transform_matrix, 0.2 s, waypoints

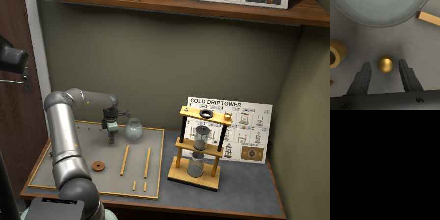R 669 24 821, 0 0 -100, -93 -37 0, 44. Base. Camera -553 -210 1910, 81 -2 -59, 4 -100 8
matrix: 0.371 -0.929 -0.003 0.669 -0.929 -0.371 -0.002 0.024 0.001 0.003 -1.000 0.821; gripper: 0.044
base: 0.000 0.000 0.000

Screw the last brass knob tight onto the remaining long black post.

matrix: 0.370 -0.929 -0.002 0.668 -0.929 -0.370 -0.002 0.023 0.001 0.002 -1.000 0.809
